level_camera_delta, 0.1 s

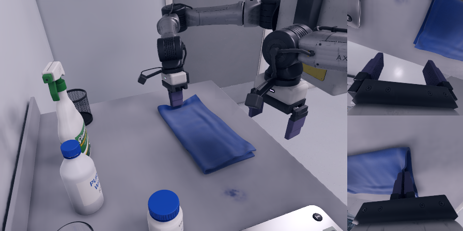R -10 460 770, 8 98 -19, -37 20 90, 3. L 211 359 502, 0 100 0, -54 0 84, 94. Camera 492, -2 56 83, 100 4 0

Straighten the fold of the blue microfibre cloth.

R501503501500500500501 L500499500
